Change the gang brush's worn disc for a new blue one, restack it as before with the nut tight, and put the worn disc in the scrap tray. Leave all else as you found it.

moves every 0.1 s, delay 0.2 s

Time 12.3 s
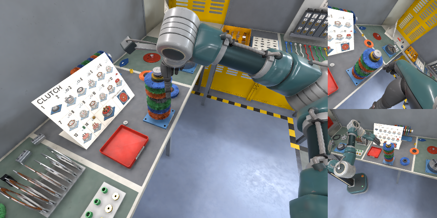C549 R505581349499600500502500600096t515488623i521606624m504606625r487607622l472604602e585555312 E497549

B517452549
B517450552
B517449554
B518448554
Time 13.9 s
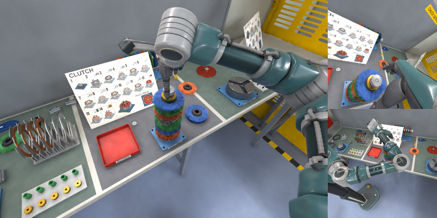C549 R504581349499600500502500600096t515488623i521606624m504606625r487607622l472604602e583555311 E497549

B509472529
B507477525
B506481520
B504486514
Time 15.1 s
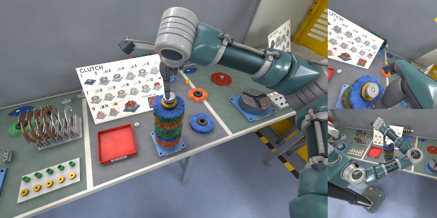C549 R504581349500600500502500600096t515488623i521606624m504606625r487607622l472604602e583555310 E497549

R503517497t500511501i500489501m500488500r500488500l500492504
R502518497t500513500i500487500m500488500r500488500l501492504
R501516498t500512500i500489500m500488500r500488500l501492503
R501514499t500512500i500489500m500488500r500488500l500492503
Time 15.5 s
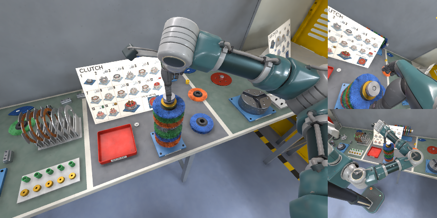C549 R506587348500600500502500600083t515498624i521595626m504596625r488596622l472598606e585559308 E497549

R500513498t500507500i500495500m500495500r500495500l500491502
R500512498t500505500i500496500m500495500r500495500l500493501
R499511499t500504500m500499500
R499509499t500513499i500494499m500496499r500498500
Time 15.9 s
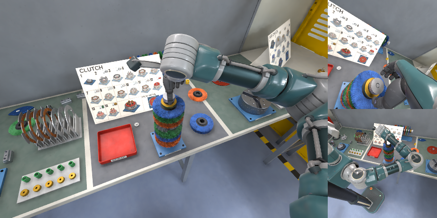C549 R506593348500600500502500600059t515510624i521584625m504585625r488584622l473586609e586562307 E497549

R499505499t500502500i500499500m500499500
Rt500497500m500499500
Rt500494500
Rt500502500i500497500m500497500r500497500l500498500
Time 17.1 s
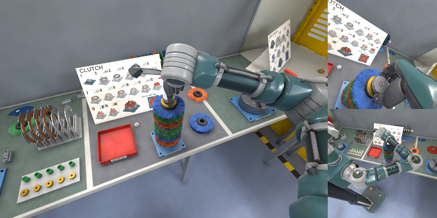C549 R507596349500600500502500600041t515516624i521573626m504572625r488572622l472576609e586563307 E497549

Rt500501500i500499500m499500500r500496500l500495500
Rt501513499i500492499m500497499l500495500
Rt502524495i500487497m500495498
Rt501521495
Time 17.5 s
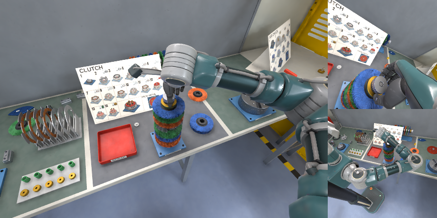C549 R506596348500600500502500600040t515516624i521573626m504569625r488566622l472570609e586563307 E497549

Rt502524494i499485496m501493497
Rt502527493i499483496m501492497
Rt503528492i499482495
R499499499t503531491i500480495m500489497r500497500l500497500
R499499499501497500500
R499499499500485500500
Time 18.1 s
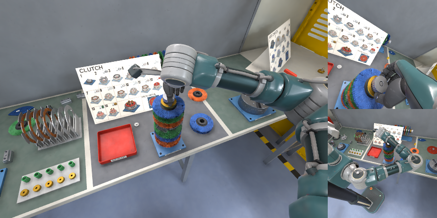C549 R506596348500600500502500600035t515520624i521572625m504569625r488565622l472567609e586563307 E497549

R498500499500471499500t503534489i499479494e521499486
R498500499500464500500t502537487i499476493m501489496
R497500499500462500500t498541484i499474492m501489496
R496500498499462500500t496540485i500473492
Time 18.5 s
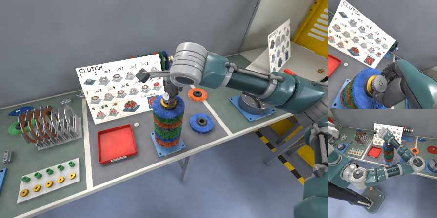C549 R506597349500600500468500595034t522521624i521573626m503566625r488563622l472565609e592563303 E497549

R496501498499462500500t495539485i500472491
R498501498499462500500
R499501498500465500500
R499501498500479501500t504539485i499474492m502486495
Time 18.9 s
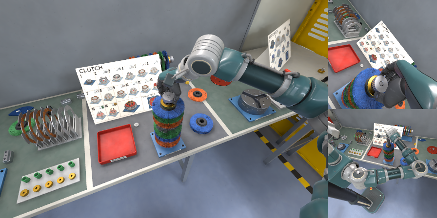C549 R506596349500600500422500563034t514521624i522573626m503568625r488563622l472565609e597565299 E497549

R499501498500492501500
hold
hold
Rt504530491i498480495m500489497
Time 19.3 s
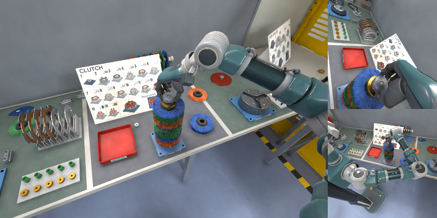C549 R506596349499600501412498547034t513521624i523572626m504569625r488563622l472565609e597566299 E497549

Rt501511498i499493499m500496499
Rt500499500i500501500m500501500r500501500l500501500
Rt500499500i500501500r500502500l500502500
R500501498t500499500i500502500m500502500r500503500l500503500
Rt501499500i500502500m500502500r500503500l500503500
Rt501495500i500505500m501505500r500507500l500507500
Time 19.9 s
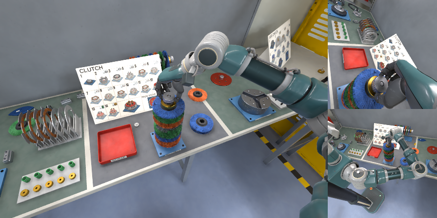C549 R506596349499600500412499547039t512519624i523574626m504571626r488564622l472566609e597566299 E497549

Rt502492500i499509499m501511499r500512500l500515500
Rt501494500i499506499m500509499r500512500l500514500
Ri499501500m500504500r500510500
R498500499t501500500
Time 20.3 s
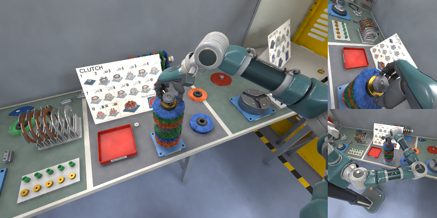C549 R506596349499600500412499547055t514512624i522583625m504581625r488577622l472581610e597566299 E497549

R493500501500500499500
R488500504
R487500511
R488501517
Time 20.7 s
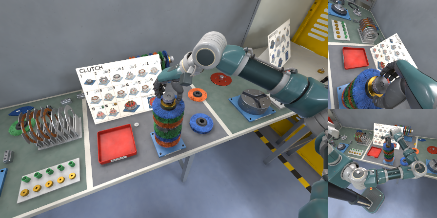C549 R504597350500600500412500547055t515511624i522581626m504581626r488582622l472583609e595566301 E497549

R489500517t499507500
R488500512t499513501e491497507
R485500505t502515501
R484499498t505515501
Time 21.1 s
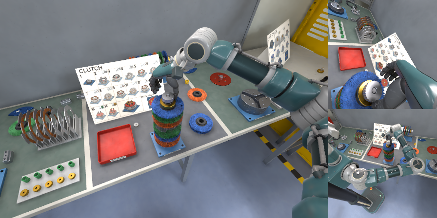C549 R500597356500600500412500547062t511504624i522581626m504581626r488582622l472583609e589565305 E497549

R484499491t508513500
R486499486t511509500
R490499482t515505500
R496500479t516497501
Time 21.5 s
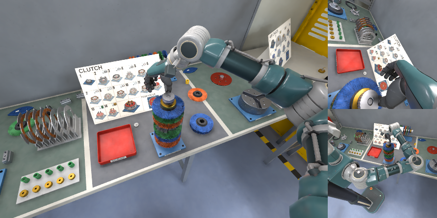C549 R495596355500600500411500546044t505522623i522581626m504581626r488582622l472583609e586565305 E497549

R504501482t514489502
R511502487t509484502
R515503495t503481502
R516503501t498481501
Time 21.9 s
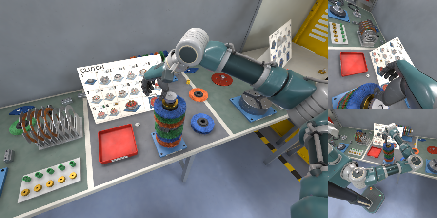C549 R496595350500600500411500546040t526526623i522581626m504581626r488582622l472583609e590565305 E497549

R514503507t495484501
R511502512t491489500
R505501515t489496500
R499500514t487503501
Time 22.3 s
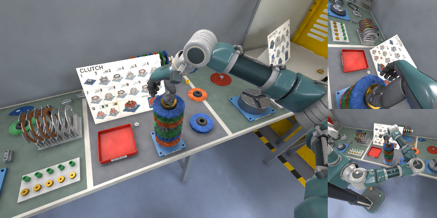C549 R501596352500600500412500547064t530502624i522581626m504581626r488582622l472583609e592565304 E497549

R493499512t488509501
R487499509t488513500
R484499503t491517500
R484499496t497517500
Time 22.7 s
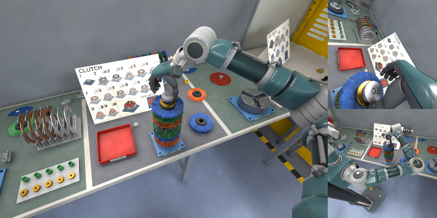C549 R499596357500600500412500547067t512499624i522581626m504581626r488582622l472583609e588565305 E497549

R486498489t504515500
R489498484t509511500
R493499482
R499500480t513498502
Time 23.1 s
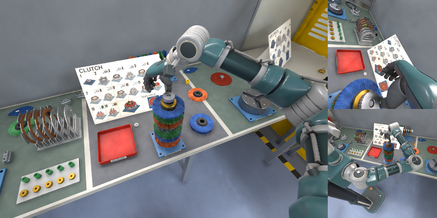C549 R495596355500600500411500546048t501518622i522581626m504581626r488582622l472583609e587565305 E497549

R506501483t513490503
R512502487t513482504e512499492
R516503495t511476504
R519504503t505473503
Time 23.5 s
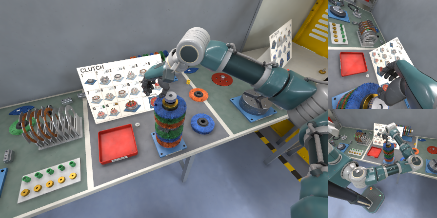C549 R496595349500600500411500546034t518532622i522581626m504581626r488582622l472583609e591565305 E497549

R517505510t497474501
R512504515t494480500
R504501516t490492500
R496499513t490501500
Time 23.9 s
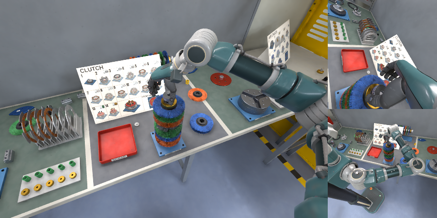C549 R501596353500600500412500547066t529500624i522581626m504581626r488582622l472583609e592565304 E497549

R489498508t490506500
R486498505t490511500
R483498499t493514500
R483498493t499514500
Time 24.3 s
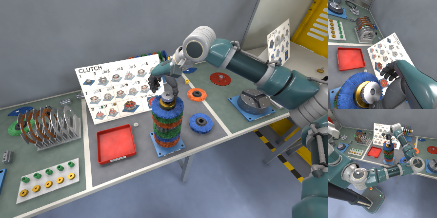C549 R499596357500600500412500547067t512499624i522581626m504581626r488582622l472583609e588565305 E497549

R485498487t505513501
R489498482t512511501
R495499480t515507502
R501500479t520499502
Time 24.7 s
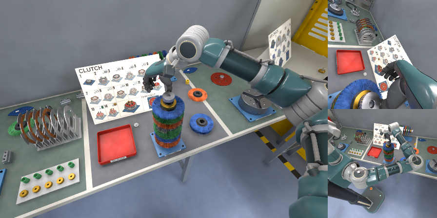C549 R495596354500600500411500546047t499519622i522581626m504581626r488582622l472583609e587565305 E497549

R509501483t520489503
R515502489t516481503
R518504499t507477503
R517504508t499478502
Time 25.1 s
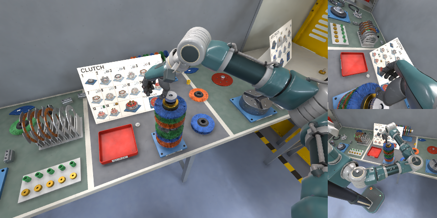C549 R497595349500600500411500546039t525527622i522581626m504581626r488582622l472583609e592565305 E497549

R512503514t496483501
R506501515t494490500
R498500513t491499500e498497502
R493499511t490505501
